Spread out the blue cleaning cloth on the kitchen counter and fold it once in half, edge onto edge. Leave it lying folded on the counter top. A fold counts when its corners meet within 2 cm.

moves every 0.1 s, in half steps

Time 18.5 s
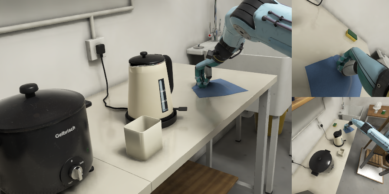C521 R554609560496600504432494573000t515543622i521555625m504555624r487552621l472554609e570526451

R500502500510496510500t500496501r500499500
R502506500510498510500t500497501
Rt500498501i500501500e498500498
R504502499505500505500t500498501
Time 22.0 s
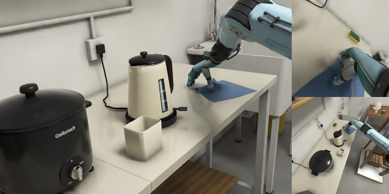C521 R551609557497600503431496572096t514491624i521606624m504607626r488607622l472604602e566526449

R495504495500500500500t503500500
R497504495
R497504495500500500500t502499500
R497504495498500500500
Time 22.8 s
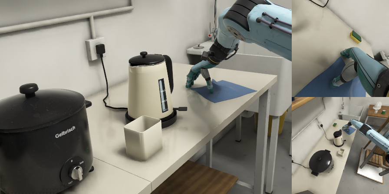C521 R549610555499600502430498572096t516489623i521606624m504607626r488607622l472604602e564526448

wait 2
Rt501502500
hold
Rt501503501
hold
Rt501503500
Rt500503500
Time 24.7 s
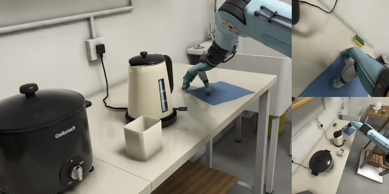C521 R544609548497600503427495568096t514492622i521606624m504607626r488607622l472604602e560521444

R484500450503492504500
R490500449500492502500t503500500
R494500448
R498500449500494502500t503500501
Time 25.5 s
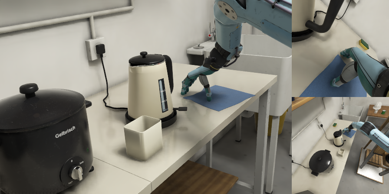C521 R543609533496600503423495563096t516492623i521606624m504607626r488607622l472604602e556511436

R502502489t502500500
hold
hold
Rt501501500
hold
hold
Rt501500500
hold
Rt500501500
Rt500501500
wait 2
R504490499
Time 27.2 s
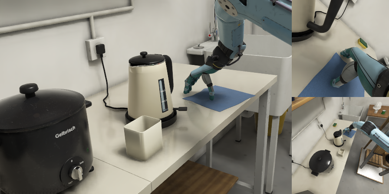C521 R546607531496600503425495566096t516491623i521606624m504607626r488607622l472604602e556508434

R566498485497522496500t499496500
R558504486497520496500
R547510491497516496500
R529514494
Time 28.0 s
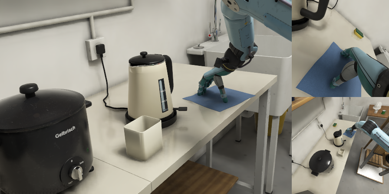C521 R558609529499600502434498575096t515487623i521606624m504607626r488607622l472604602e557506434

R504504477500486500500t500501500
R505502464500478500500
R506502458500474502500
R507504456500472502500m501498499
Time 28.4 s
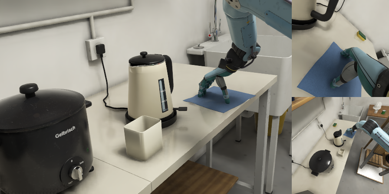C521 R558610525499600502427498569096t514488623i521606624m503608625r488607622l472604602e558504433

R510504457500472502500
R505502466m501498500
R504502479498488500500m500500501
hold
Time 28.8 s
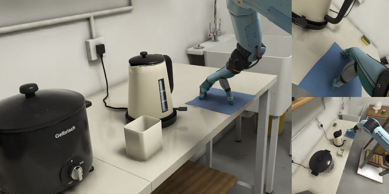C521 R559610519499600501420498560096t514488623i521606624m504606625r488607622l472604602e559502433

Rt502501500m500501500
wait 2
Rt501501500
Rt501502500
Rt501503501m500499501
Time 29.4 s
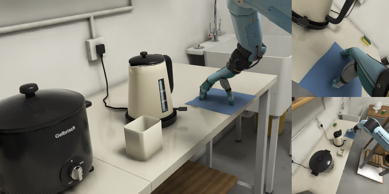C521 R559610519499600501419498559096t516489622i521606624m504607625r488607622l472604602e559502433

Rt501503501
Rt501504501
Rt501503501
hold
Rm501498500
hold
Rt500502500
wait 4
Rm500499501
hold
hold
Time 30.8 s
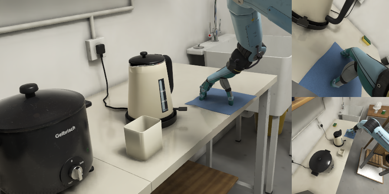C521 R559609519498600501419498559096t516491623i521606624m504606625r488607622l472604602e559502433

hold
hold
Rm499499500
Rt500502501
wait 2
Rt500501500
hold
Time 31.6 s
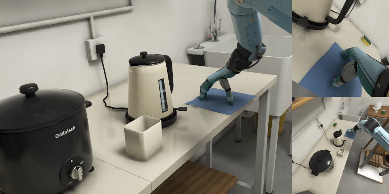C521 R559609519499600501419498559096t516491623i521606624m504606625r488607622l472604602e559502433

Rm501500500
hold
Rt499508503i500494501m500498500r500498500l500499501
R505492495500500502500t499512502i500490501m500495500r500495500l500497502
R513482491t499515501i500488501m500491500r500492500l500494503
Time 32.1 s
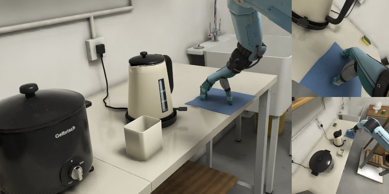C521 R560609519499600501419498559088t515497625i521598625m504603625r488603622l472602603e559502433

R520474490503502504500i500489500m500490500r500490500l500493504
R529472490505502505500t500508499i500489500m500489500r500490500l500492504e511480492
R535476491508504509500t500508500i500489500m500489500r500489500l500494503
R541484492508502511500t500510500i500489500m500489500r500489500l500493503
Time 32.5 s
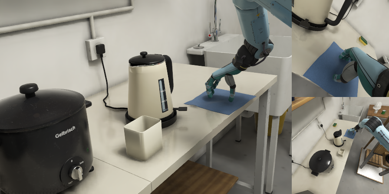C521 R564605517495600504420494560062t515510624i521584625m504589625r488590622l472593608e561499432

R547490493508502511500t500511500i500489500m500489500r500489500l500492502
R549494492508502511500t500511500i500489500m500489500r500489500l500490501
R547496491508504511500t500509500i500489500m500489500r500489500l500490500
R547496491508504511500t500508500i500494500m500489500r500489500l500490500e515504513
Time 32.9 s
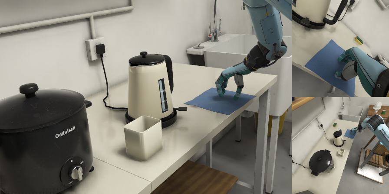C521 R571604516490599509422486561036t515522624i521570625m504576625r488576622l472581609e566497434

R547496491508502511500t500502500i500496500m500489500r500489500l500490500e503516514
R547498491508502511500t500502500i500497500m500495500r500495500l500489500e501520516
R549498490508502511500t500499500i500501500m500501500r500496500l500496500e499522516
R547498493508502511500t501513497i500494499m500498499l500496500e498526519
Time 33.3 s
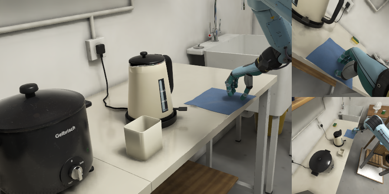C521 R578604515484598513424479561029t515525624i521568625m504570625r488568622l472571609e566499436

R539502490508502511500t501500500i500500501m500499500r500499500e500526518
R529504490509502513500t500501500i500501500m500499500r500499500e506520517
R520508488509502513500t501510497i500495498m500496499e506520517
R518510488509500513500t500499501i500499500m500499500e503522516
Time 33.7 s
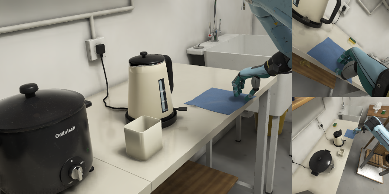C521 R582605514478596518426471561017t516533623i521564624m504566625r488567622l472569609e566503438

R514510489508500511500t500502500i500498500e499528516
R514512489508500511500t499493502i500503501m500501501e497532517
R514514489508500511500e495536517
R513516491508500511500e493538518
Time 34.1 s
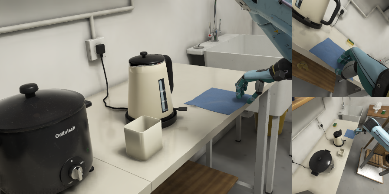C521 R584607512472593523428464559023t515528624i521566625m504567625r488567622l472569609e566507441

R511518494508500511500e493542518
R509518494508500511500e493540518
R507518495508500511500e500536518
R505516495508500511500
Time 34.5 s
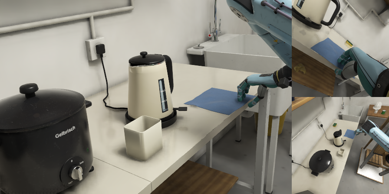C521 R585610512467591527430457557024t515528624i521566625m504567625r488567622l472569609e565514444

R504512497
R502506498
hold
hold
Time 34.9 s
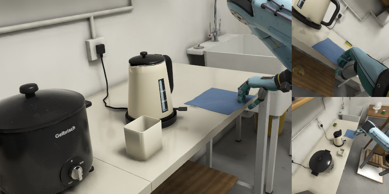C521 R585611512465589528431455556024t515528624i521566625m504567625r488567622l472569609e566516445

hold
R498502500508500511500
R496504503516500519500
R493504507516500519500
R492500510
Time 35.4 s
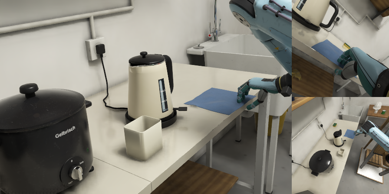C521 R584612512459585534434447553024t515528624i521566625m504567625r488567622l472569609e568518448

R488498511503500504500
R491496508495500495500
R491492508486500482500
R491488508478500472500
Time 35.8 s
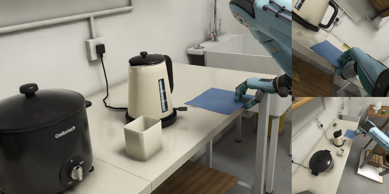C521 R583612514460586532434448554024t515528624i521566625m504567625r488567622l472569609e567517447

R489486508473500465500
R491488508470500461500
R489488508468500462500
R488488511470500463500
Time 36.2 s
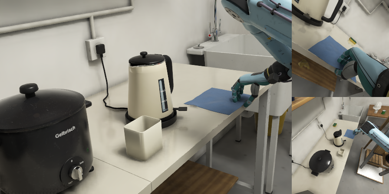C521 R581611515478596517425472560025t515527624i521566625m504566625r488567622l472569609e560513440

R486490513473500467500
R486492513480500471500
R490494510
R493496505494500491500
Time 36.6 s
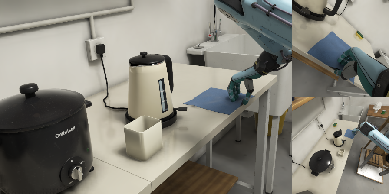C521 R580609516494600505422492563026t515526625i521566625m504566625r488567622l472569609e555512436

Rt501503499
hold
hold
R500498500500500500500
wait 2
R504498497500500502500t500501500i500498500m500496500r500497500l501496500
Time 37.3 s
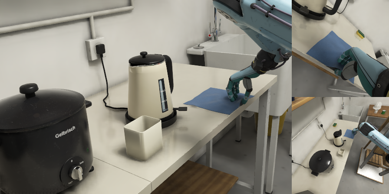C521 R579609517496600504422494563025t515526624i521566625m504566625r488567622l472569609e555512436

R505498495503500504500t500500501i500496500m500495500r500495500l501494500
Rm500495500
R507498495503500505500t500499500i500496500m500495500r500495500l500495500
R507498495503500505500i500496501m500495500r500495500l500495500
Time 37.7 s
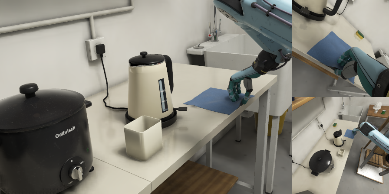C521 R580609516494600505422492563020t515527625i521562625m504561625r488562622l473563609e555512436

Ri500496501m500495500r500495500l500495500
R507498496505500503500i500495500m500495500r500495500l500494500
R507498496505500503500i500493499m500495500r500495500l500494500
R505498497503500504500i500493500m500495500r500495500l500494500
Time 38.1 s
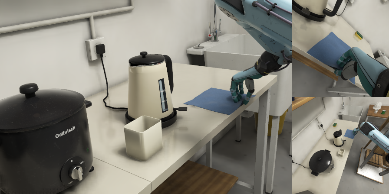C521 R580609516492599507423489563015t515526624i521556626m504555626r488555622l472555610e556511436

Ri500494500m500494500r500495500l500494500
Ri500494499m500494500r500495500l500495500
Rt500504500i500496499m500499500r500495500
Rt500509499i500496499m500499499
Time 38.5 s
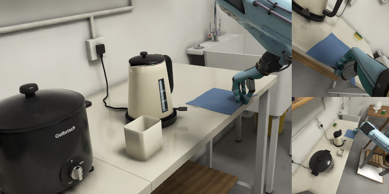C521 R581609515491599508423488562008t515526624i521549625m504548626r488549622l472549610e557511437

Rt501513497i499494498m500499498
Rt501514496i499493497m500497498
Rt501511497m500497499
Rt501507499i500497499m500498500
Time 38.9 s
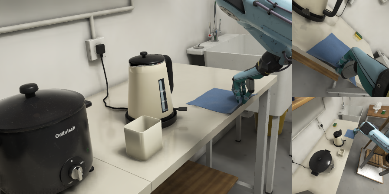C521 R581609515491599507423488562000t515534623i521546624m504548624r488547622l472549610e557511437

Rt501505499
hold
Rt501507498i499495498m500497499
R500498500498500498500t501508498
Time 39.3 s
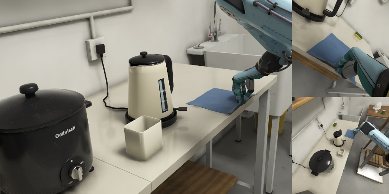C521 R581609515491599507423488562000t515533624i521546624m504548625r488547622l472549610e557511437

R493492507492502489500t501509498i499495498m500497499
R485488517484504479500t501511498i499494498m501497499e474510483
R478484525476506472500t501511497e468518482
R475484529473506469500
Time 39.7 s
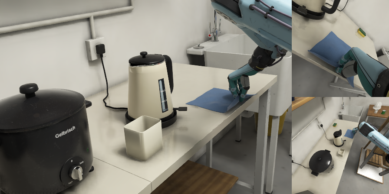C521 R578608518502600498424503564000t515535624i520547625m504548626r488547622l472549610e554512435

R474484532473506467500m500495498
R476486531475506468500t501510497
R482492522481504477500
hold
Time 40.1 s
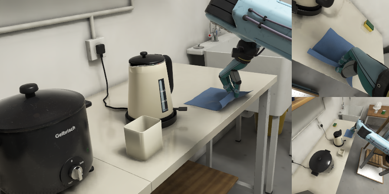C521 R575606522517597484427523565000t516535624i520547625m504546625r488547622l472549610e550517434

hold
Rm501497498
hold
hold
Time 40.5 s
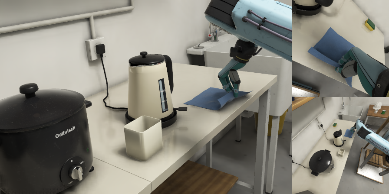C521 R575606522518597483428524565000t516535624i520547625m504547625r488547622l472549610e550518434

hold
R503498514491500487500
R504498528481500477500
R498498539476500472500
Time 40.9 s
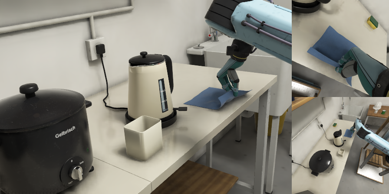C521 R575606524525594478430533563000t516535624i520547625m504547625r488547622l472549610e550521436

R488498543476500474500
R478498541482502479500e517560535
R469500539484502483500
R462498532492500491500
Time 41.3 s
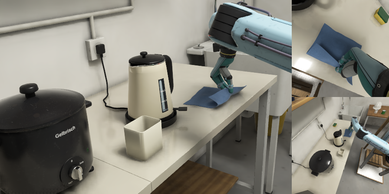C521 R572606531535588468435548559000t516535624i520547625m504547625r488547622l472549610e553530442

R457498529498500498500
R454496526503500504500
R456496523505500505500
R467498517505500505500
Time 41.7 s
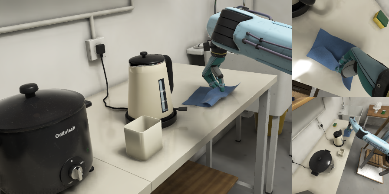C521 R564605535535588469434547559000t516535624i520547625m504547625r488547622l472549610e555533444

hold
hold
hold
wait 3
R502486500500488500500
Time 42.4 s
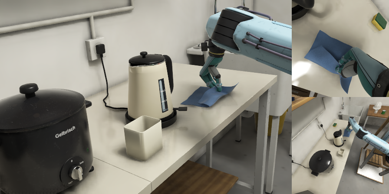C521 R563605536534589470434545560000t516535624i520547625m504547625r488547622l472549610e555533444

R502474502500476500500
R502464502500468500500
R502464502500466500500e511488504
R502472502500476500500
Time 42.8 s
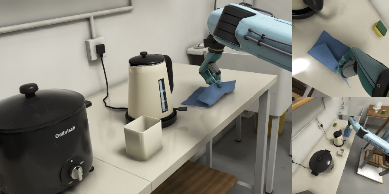C521 R563601536538589475426546549000t516535624i520547625m504547625r488547622l472549610e557531445

hold
R502492500
hold
hold
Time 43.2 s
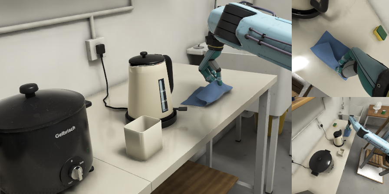C521 R563599536540589477423546545000t516535624i520547625m504547625r488547622l472549610e557531445

hold
hold
hold
hold
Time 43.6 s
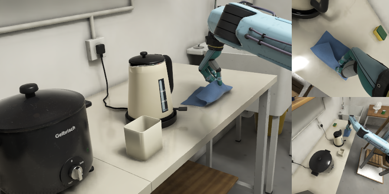C521 R563599536539589477423546545000t516535624i520547625m504547625r488547622l472549610e557531445

hold
hold
hold
hold
hold
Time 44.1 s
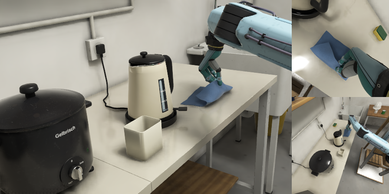C521 R563599536539589477423546545000t516535624i520547625m504547625r488547622l472549610e557531445

R486500503500498502500
R473500506503498504500
R461502508503500505500
R459502508503500505500
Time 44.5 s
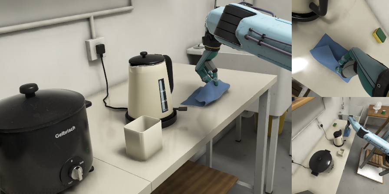C521 R559600537538590478422544545000t516535624i520547625m504547625r488547622l472549610e557531445

R459506510503500505500
R462508514504500507500
R464510515506500509500
R469510517506500509500
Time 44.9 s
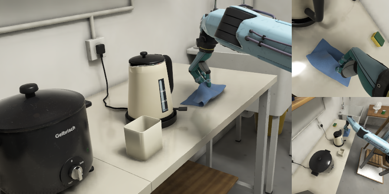C521 R552601540534592480421540546000t516535624i520547625m504547625r488547622l472549610e558533446

R478506511
hold
R496500501
R500500500500500502500
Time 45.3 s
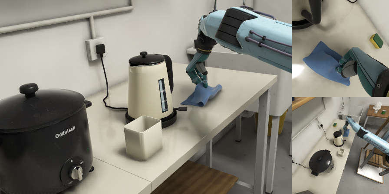C521 R550602541533593481420538546000t516535624i520547625m504547625r488547622l472549610e558533447

hold
R502498500
hold
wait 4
Re507490503
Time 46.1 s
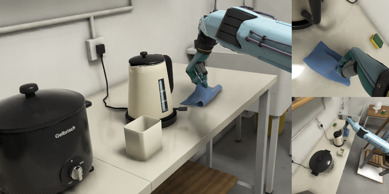C521 R550602541532593481420537546000t516535624i520547625m504547625r488547622l472549610e558533447

hold
R501494506e516490509
R499488515
R496488523
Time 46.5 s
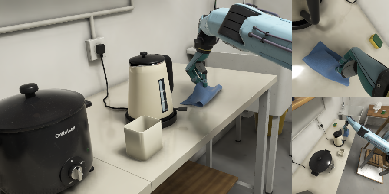C521 R549601542532593481420537546000t516535624i520547625m504547625r488547622l472549610e560532448

R493494524503500504500
R488504521504500507500
R485514515506500511500
R484522509506500511500
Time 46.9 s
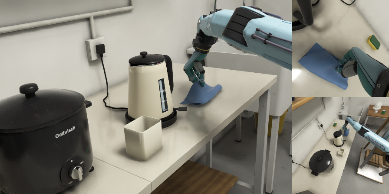C521 R547603546529594483418533547000t516535624i520547624m504547625r488547622l472549610e564534450

R483524506506500511500
R482522504506500509500
R482520504506500509500
R484516503505500507500
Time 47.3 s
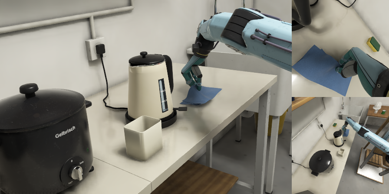C521 R544607547524596486417528548000t516535624i520547624m504547625r488547622l472549610e563535450

R490510500
hold
R500500498
hold
R502498500
hold
R502498500500500502500t500504498i501501500m500504500r499506501l499505500
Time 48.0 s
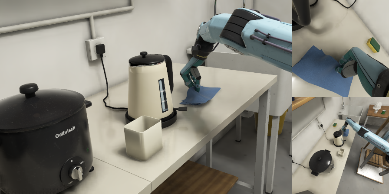C521 R543608547523597487416526548000t516535624i520547624m504547625r488547622l472549610e562535450

R500496500501500504500t500494500i501514502m500511500r499513501l498516501
R500494500503500505500t499487500i501522501m500522501r499523500l499523500
R500494500504500507500t499486501i500521501m500517500r500517499l500518500
R498492500506500509500i500515500m500513500r501509499l501509499e493490495
